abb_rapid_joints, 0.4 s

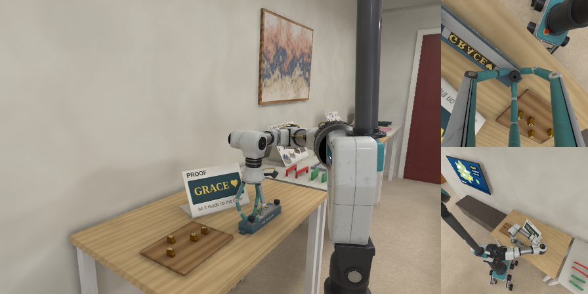R joints 68 71 -65 137 -96 96 166, 309 -230 57, 0 -1 -100, 20 98 -1, 30, tips 0 -21 199, 18 11 200, -19 10 200. Torso joints 306. Base. Camera 160 769 544, 26 -94 -21, -96 -26 0
MoveAbsJ [67.8,71.3,-65.4,137.5,-96.2,96.2,165.7], vmax, fine, tool0;
g_MoveTo 29.9;
Set_thumb [0.0,-21.1,199.4];
Set_index [18.3,10.7,199.5];
Set_middle [-19.3,10.1,200.0];
Set_torso [305.5];
Set_base [0.0,0.0,0.0];

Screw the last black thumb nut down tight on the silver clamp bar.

MoveAbsJ [67.8,71.3,-65.4,137.6,-96.2,96.1,135.1], vmax, fine, tool0;
g_MoveTo 31.0;
Set_thumb [0.0,-22.1,199.4];
Set_index [18.9,11.2,199.5];
Set_middle [-19.8,10.6,200.0];
Set_base [0.0,0.1,0.0];
